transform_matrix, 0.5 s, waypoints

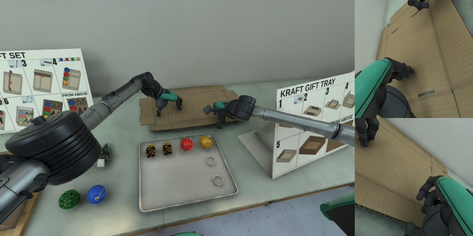R 527 -310 21, 11 -3 -99, 97 -20 11, 27, tips 17 18 106, 16 77 107, 6 43 74, -10 40 66, -22 39 60. L 634 -119 15, 11 1 -99, -26 97 -2, 96, tips 15 9 123, 21 -103 125, 4 -104 125, -12 -104 122, -28 -101 104. Base. Head -14 38. Camera 136 -20 484, 68 -19 -71, -24 -97 3
right matrix: 0.198 0.974 0.110 0.527 0.980 -0.196 -0.027 -0.310 -0.005 0.113 -0.994 0.021; gripper: 0.027; thumb: 0.017 0.018 0.106; index: 0.016 0.077 0.107; middle: 0.006 0.043 0.074; ring: -0.010 0.040 0.066; little: -0.022 0.039 0.060
left matrix: -0.960 -0.256 0.115 0.634 -0.256 0.966 0.014 -0.119 -0.115 -0.016 -0.993 0.015; gripper: 0.096; thumb: 0.015 0.009 0.123; index: 0.021 -0.103 0.125; middle: 0.004 -0.104 0.125; ring: -0.012 -0.104 0.122; little: -0.028 -0.101 0.104
base: 0.000 0.000 0.000
head: -0.243 0.664

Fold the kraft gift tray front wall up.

right matrix: 0.208 0.972 0.112 0.544 0.978 -0.206 -0.026 -0.312 -0.003 0.115 -0.993 0.027; gripper: 0.012; thumb: 0.018 0.022 0.102; middle: 0.007 0.044 0.074; little: -0.021 0.039 0.059
left matrix: -0.961 -0.256 0.102 0.630 -0.255 0.967 0.025 -0.115 -0.105 -0.002 -0.994 0.004; gripper: 0.095; thumb: 0.018 0.006 0.123; index: 0.021 -0.105 0.125; middle: 0.005 -0.106 0.126; little: -0.028 -0.103 0.104
